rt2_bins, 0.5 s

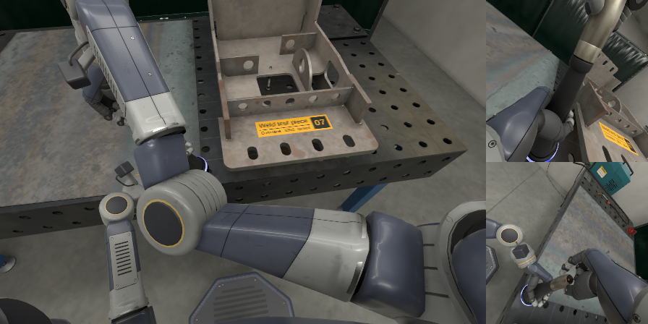R 477 171 303, 6 -31 -95, 19 94 -29, 3, tips 2 34 125, 27 60 125, 6 44 69, -10 41 62, -21 40 56. L 499 84 142, 33 -92 -22, -94 -34 1, 0, tips 16 -40 121, 21 -54 123, 5 -55 119, -12 -70 120, -27 -87 110. Head -9 56. Camera 102 -10 641, 55 -9 -83, -15 -99 0

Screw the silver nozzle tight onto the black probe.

0 128 128 128 128 128 128 255 124 124 128 130 133 129 128 128 128 128 128 128 128 128 128 128 128 128 128 128 128 255 128 128 128 128 128 128 128 128 128 128 128 128 128 128 128 128 128
